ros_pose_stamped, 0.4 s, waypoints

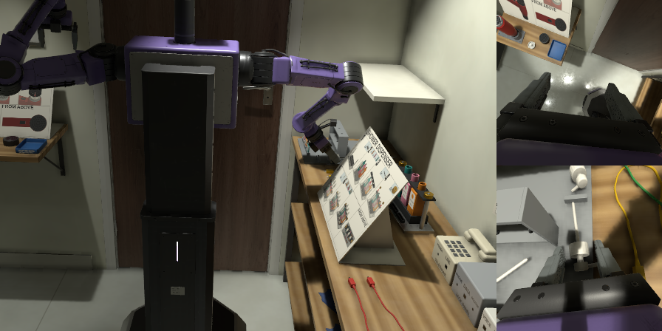R 361 -576 29, 11 -68 -73, -99 -15 -1, 52. L 257 449 453, 41 14 -90, 19 -98 -7, 94. Base. Camera -1521 -147 828, 91 -4 -41, -2 -100 5
right_pose: {position: {x: 0.3613, y: -0.5759, z: 0.0290}, orientation: {x: 0.703, y: -0.607, z: 0.282, w: 0.238}}
right_gripper: {position: 0.0523}
left_pose: {position: {x: 0.2575, y: 0.4489, z: 0.4528}, orientation: {x: -0.971, y: -0.088, z: -0.217, w: 0.054}}
left_gripper: {position: 0.0940}
base: {forward: 0.0000, left: 0.0000, turn_left: 0.000}

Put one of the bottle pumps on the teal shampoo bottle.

right_pose: {position: {x: 0.3612, y: -0.5759, z: 0.0300}, orientation: {x: 0.703, y: -0.608, z: 0.283, w: 0.238}}
right_gripper: {position: 0.0000}
left_pose: {position: {x: 0.2573, y: 0.4491, z: 0.4528}, orientation: {x: -0.971, y: -0.088, z: -0.217, w: 0.054}}
